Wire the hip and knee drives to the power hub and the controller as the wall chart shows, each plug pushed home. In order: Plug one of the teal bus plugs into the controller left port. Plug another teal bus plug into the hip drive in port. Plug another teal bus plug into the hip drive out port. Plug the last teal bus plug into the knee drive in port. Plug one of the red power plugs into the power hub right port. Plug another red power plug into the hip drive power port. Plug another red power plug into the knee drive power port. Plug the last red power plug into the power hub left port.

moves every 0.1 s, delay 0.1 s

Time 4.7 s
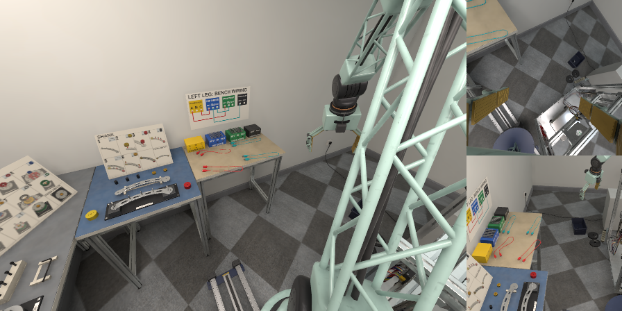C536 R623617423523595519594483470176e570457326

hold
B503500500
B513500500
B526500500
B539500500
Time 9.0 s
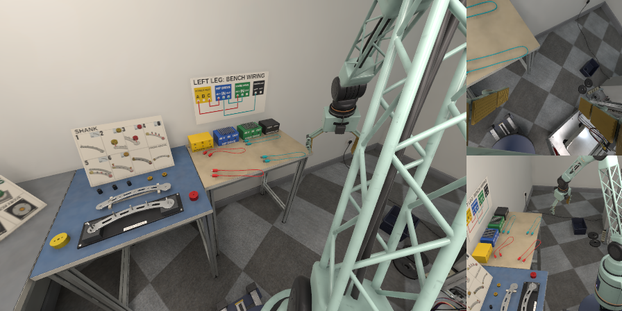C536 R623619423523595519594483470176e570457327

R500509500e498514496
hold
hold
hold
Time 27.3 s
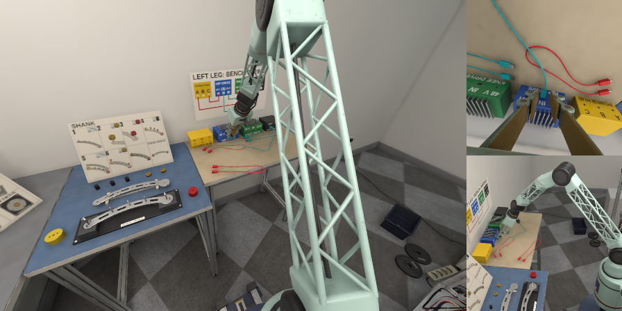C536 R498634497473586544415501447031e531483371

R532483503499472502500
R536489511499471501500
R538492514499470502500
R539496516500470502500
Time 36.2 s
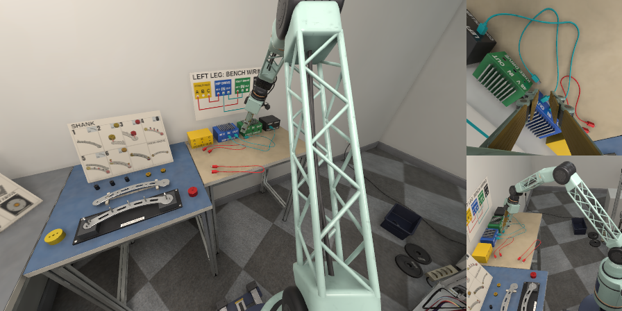C536 R521625502475594525468516407031e543488377

R516499510504472488500
R516500510506472489500
R514503511507473489500
R510510511508475491500
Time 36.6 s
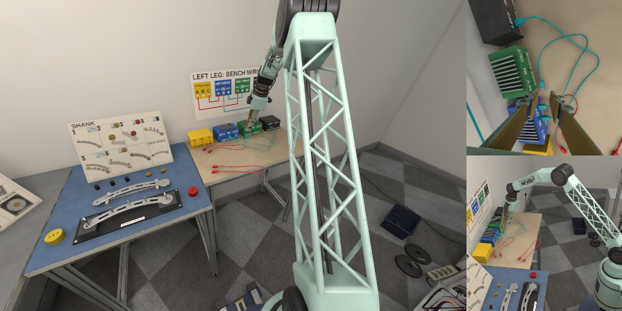C536 R528625506480596521510524403031e544493381

R506515509508477492500
R502520507507483494500
R499518505505489497500
R498511503
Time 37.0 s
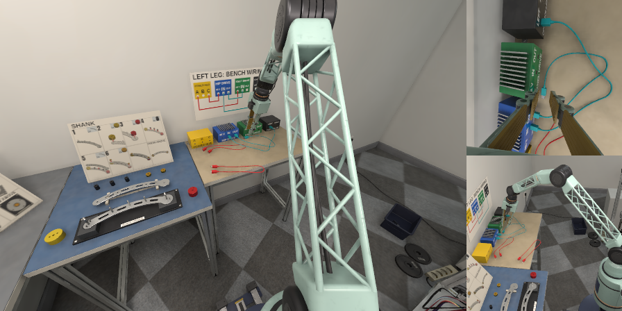C536 R530631510483595525540530414031e544495384

R500504501501499499500
hold
hold
R498508502500500500492
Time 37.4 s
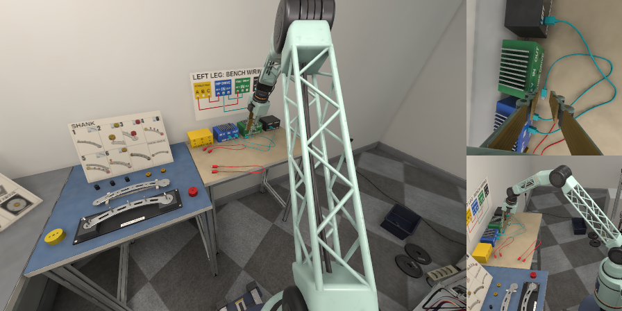C536 R530633510483595526543531415031e544496384

R497515503
R496522505
R496523505
R496520505
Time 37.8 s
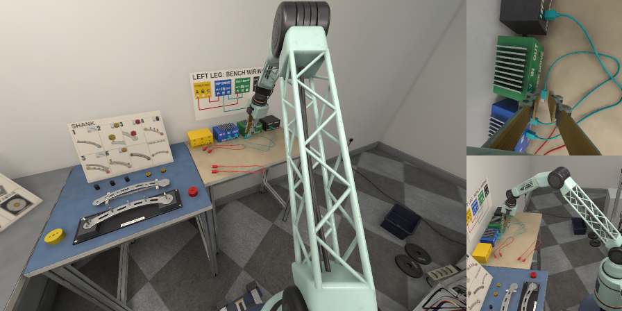C536 R528639512483595526543531415023e543499387

R497516504
R499509503501501500500
R499509502500501500500
R500507501496500499500
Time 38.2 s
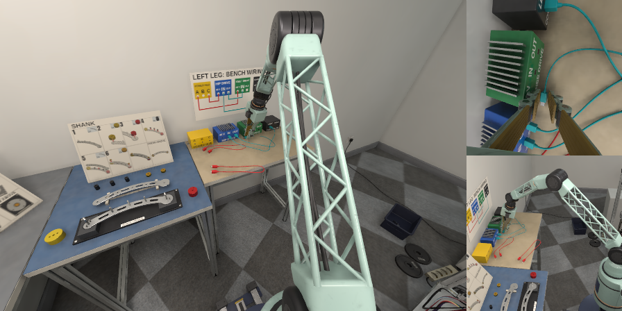C536 R527645513483595526543531415023e542503390

R500503499493500497500
R501502499491500495500
R501502497490500495500
R501502498490500495500
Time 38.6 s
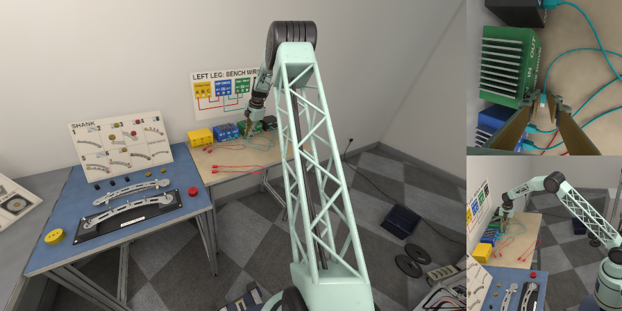C536 R527646513488598516544520412023e541508394

R501501497490500494500
R501501497490500494500
R501500497490500495500
hold
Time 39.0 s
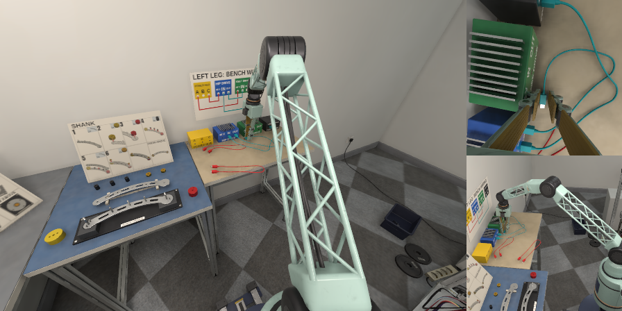C536 R528646512495600503545505411023e538516399

R500500499497500498500
hold
R500501500500500500477
hold
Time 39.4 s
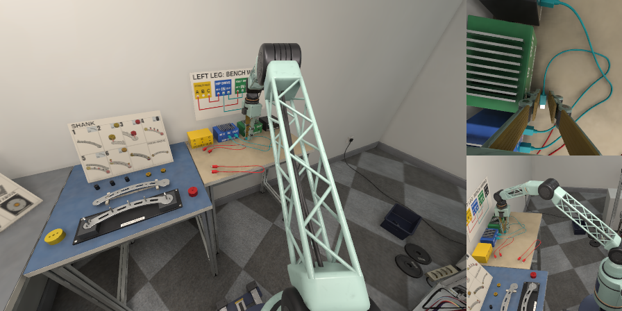C536 R528647511497600498545500411023e537521402

R500500500500500500500
R500500500
hold
hold
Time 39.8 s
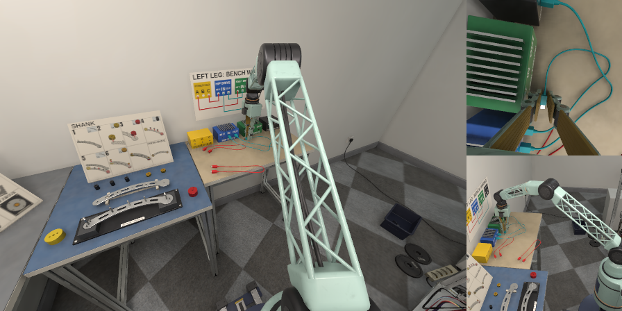C536 R528647511497600499545500411016e537521402

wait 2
R502490496500505500500
R504479492500510500500
R508468488500517500500
R511467487499523501500
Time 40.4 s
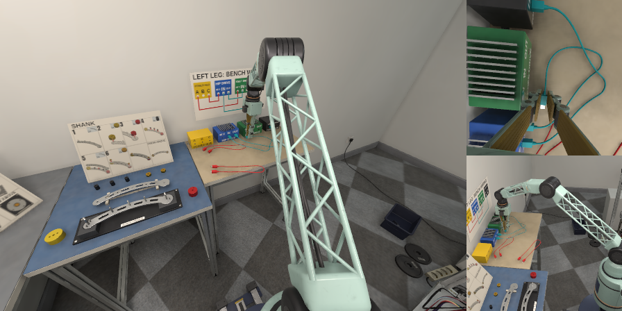C536 R529641509497600500536501407016e537517400

R514475490499528501500
R515485495499531501500
R514496500499532500500
R514500502499531500500
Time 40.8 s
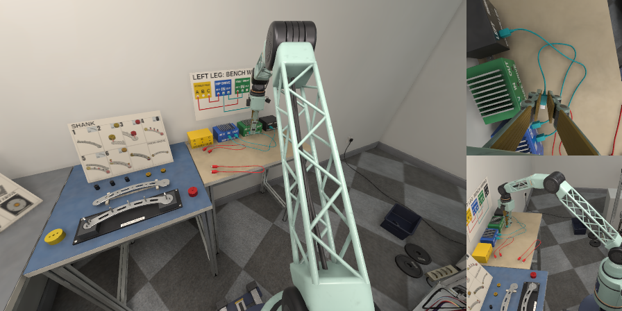C536 R535632506495600501495501400016e541508394

R514502503499531500500
R514503503500531500500
R514504503501531500500
R513504503501531500500
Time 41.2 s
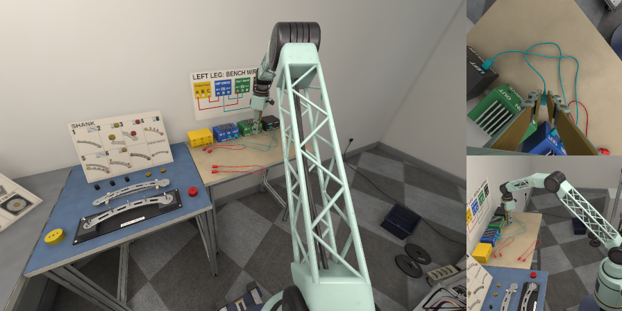C536 R540633507496600502452500413016e544508394

R510506506501531500500
R506507510500530500500
R501510515500525500500
R497510518500519500500
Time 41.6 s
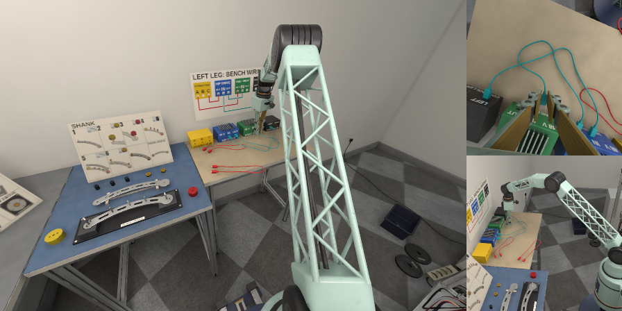C536 R544635509496600504422500438016e546510395

R494510518501514499500
R494508515501509499500
R496504509
R498501503
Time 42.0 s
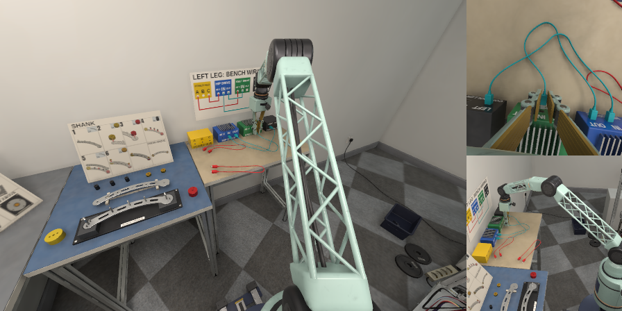C536 R542639517498600504410500457016e544518401

hold
hold
R500498489
R500497477500501501500
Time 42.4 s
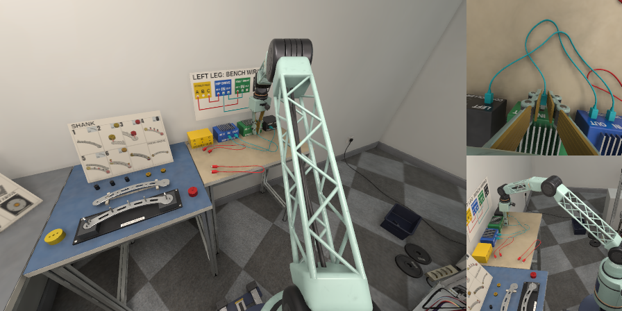C536 R542639517498600505410500457016e544518400

R500495465
R500499460
R500507467
R500515481
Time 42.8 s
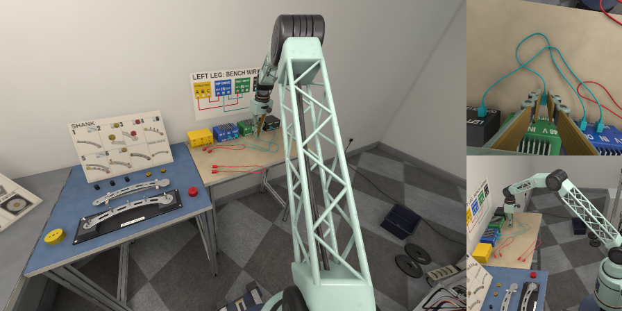C536 R542639503497600507409500458016e544505392

R500519493
R500516498
R500508500
hold
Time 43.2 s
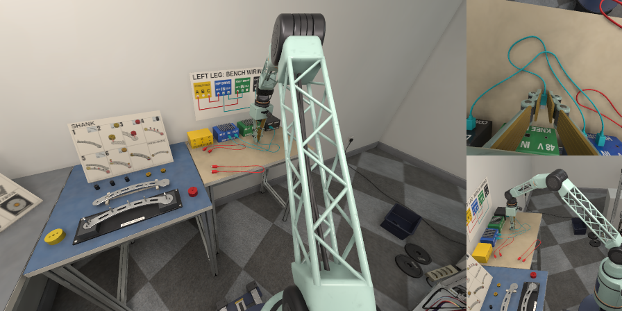C536 R542645499497600505409499458016e544504391

hold
R500500500
hold
R500500500500500500510
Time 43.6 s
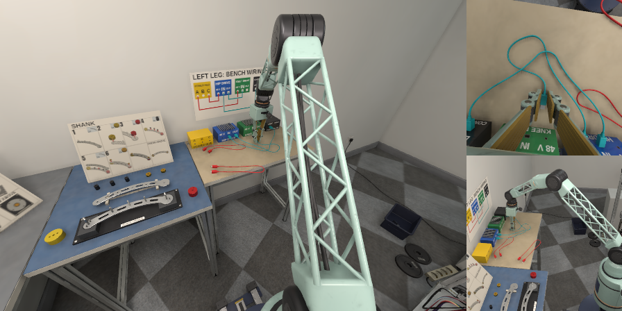C536 R542646499497600505409500458016e544505391

hold
hold
hold
R500496500
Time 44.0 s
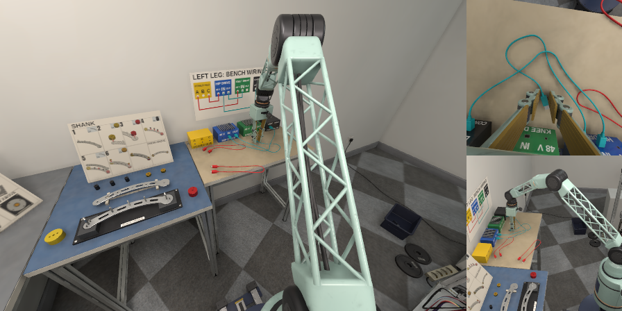C536 R542645499497600505409500458026e544505391

R500487499
R500479499
R500477498
R501479499500500500505
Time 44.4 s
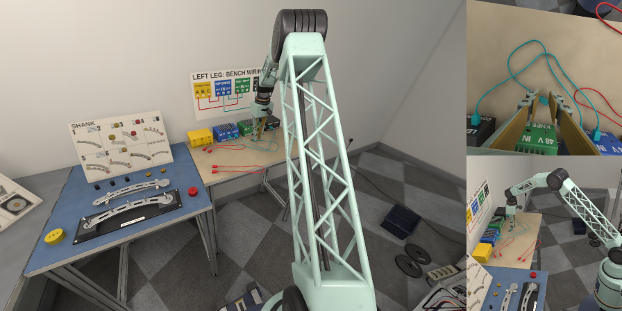C536 R542639499497600505409500458026e544502390

R501478499
R501482499
R500492500
hold
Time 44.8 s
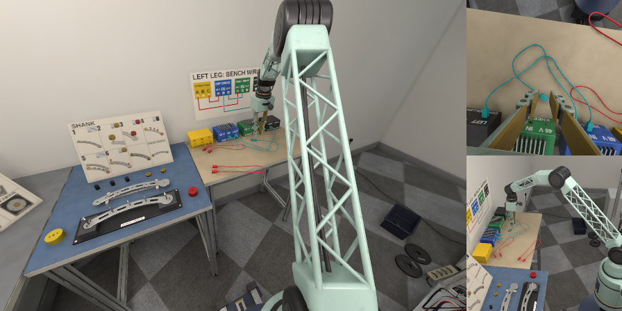C536 R542632499497600506409500458031e544498386

hold
hold
hold
hold
R500498500502495501500
